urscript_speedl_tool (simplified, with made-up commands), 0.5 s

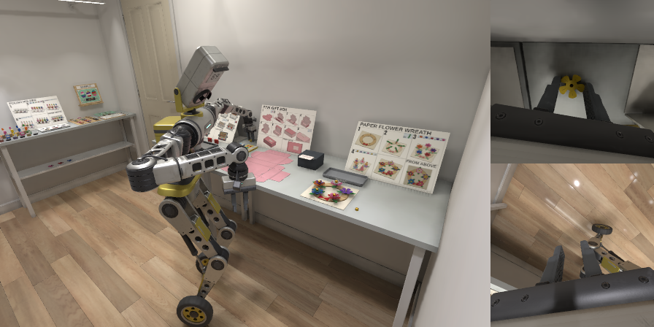R -40 518 789, 0 100 0, -98 0 -22, 28. L 18 654 1935, 11 99 9, 62 0 -78, 38. Base. Camera 672, -2 40 91, 100 4 0

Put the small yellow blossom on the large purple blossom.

right: speedl(in_tool([0.000, 0.000, 0.000, 0.00, 0.00, 0.00]), a=5)
right: rq_move(191)
left: speedl(in_tool([0.012, 0.008, -0.121, -0.02, -0.01, 0.03]), a=5)
left: rq_move(190)
set_base([0.000, 0.000, 0.000])
